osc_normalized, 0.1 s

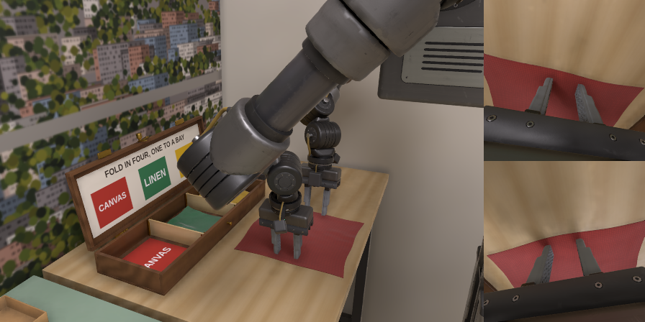R 323 -236 21, -1 13 -99, -100 -1 0, 38. L 321 -8 22, 0 -16 -99, 100 1 0, 38. Base. Camera 42 770 553, 42 -83 -35, -89 -45 -1

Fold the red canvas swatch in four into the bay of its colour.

[0.000, -0.005, -0.012, 0.000, 0.000, 0.000, 0.31, 0.001, 0.002, -0.006, 0.000, 0.000, 0.000, 0.32, 0.000, 0.000, 0.000]
